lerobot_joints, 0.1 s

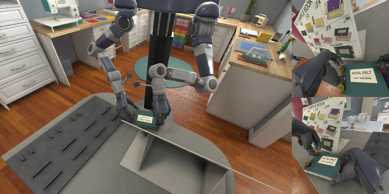R joints 90 44 -125 108 33 -22 56, 430 -85 32, 11 69 -71, 99 -6 9, 85, tips 16 -1 126, 21 94 127, 4 102 125, -13 98 122, -28 98 105. L joints 13 44 -75 97 6 -104 83, 469 31 65, 0 0 -100, -92 -38 0, 36, tips 15 -22 124, 24 -73 125, 6 -73 125, -10 -40 66, -22 -39 60. Torso joints 523. Base. Camera 883 -3 597, -73 -5 -69, -14 99 7
{"right_j1.pos": 89.6, "right_j2.pos": 43.6, "right_j3.pos": -124.5, "right_j4.pos": 107.9, "right_j5.pos": 33.3, "right_j6.pos": -22.3, "right_j7.pos": 56.2, "right_grip.pos": 88, "right_thumb_x.pos": 15.6, "right_thumb_y.pos": -1.2, "right_thumb_z.pos": 126.0, "right_index_x.pos": 21.1, "right_index_y.pos": 94.5, "right_index_z.pos": 127.4, "right_middle_x.pos": 3.7, "right_middle_y.pos": 102.4, "right_middle_z.pos": 125.0, "right_ring_x.pos": -12.5, "right_ring_y.pos": 98.0, "right_ring_z.pos": 121.6, "right_little_x.pos": -27.8, "right_little_y.pos": 98.0, "right_little_z.pos": 105.2, "left_j1.pos": 13.4, "left_j2.pos": 44.0, "left_j3.pos": -75.0, "left_j4.pos": 97.1, "left_j5.pos": 5.6, "left_j6.pos": -104.1, "left_j7.pos": 82.8, "left_grip.pos": 38, "left_thumb_x.pos": 15.2, "left_thumb_y.pos": -21.6, "left_thumb_z.pos": 124.1, "left_index_x.pos": 23.6, "left_index_y.pos": -72.6, "left_index_z.pos": 125.2, "left_middle_x.pos": 5.8, "left_middle_y.pos": -72.6, "left_middle_z.pos": 125.3, "left_ring_x.pos": -9.7, "left_ring_y.pos": -40.1, "left_ring_z.pos": 66.1, "left_little_x.pos": -21.8, "left_little_y.pos": -38.6, "left_little_z.pos": 60.1, "t1.pos": 522.5, "forward.pos": 0.0, "left.pos": 0.0, "turn_left.pos": 0.0}

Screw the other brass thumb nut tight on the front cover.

{"right_j1.pos": 89.4, "right_j2.pos": 43.6, "right_j3.pos": -124.5, "right_j4.pos": 107.8, "right_j5.pos": 33.4, "right_j6.pos": -22.4, "right_j7.pos": 56.2, "right_grip.pos": 92, "right_thumb_x.pos": 15.6, "right_thumb_y.pos": -3.2, "right_thumb_z.pos": 125.0, "right_index_x.pos": 21.1, "right_index_y.pos": 97.5, "right_index_z.pos": 126.5, "right_middle_x.pos": 4.4, "right_middle_y.pos": 101.2, "right_middle_z.pos": 125.8, "right_ring_x.pos": -12.5, "right_ring_y.pos": 99.0, "right_ring_z.pos": 121.6, "right_little_x.pos": -27.8, "right_little_y.pos": 99.0, "right_little_z.pos": 105.2, "left_j1.pos": 13.8, "left_j2.pos": 43.9, "left_j3.pos": -75.1, "left_j4.pos": 97.1, "left_j5.pos": 5.6, "left_j6.pos": -103.8, "left_j7.pos": 82.6, "left_grip.pos": 37, "left_thumb_x.pos": 15.4, "left_thumb_y.pos": -21.4, "left_thumb_z.pos": 124.1, "left_index_x.pos": 23.7, "left_index_y.pos": -72.0, "left_index_z.pos": 125.1, "left_middle_x.pos": 5.6, "left_middle_y.pos": -72.3, "left_middle_z.pos": 125.3, "left_ring_x.pos": -10.2, "left_ring_y.pos": -39.8, "left_ring_z.pos": 65.7, "left_little_x.pos": -20.8, "left_little_y.pos": -38.6, "left_little_z.pos": 60.0, "t1.pos": 522.5, "forward.pos": 0.0, "left.pos": -0.2, "turn_left.pos": 0.0}
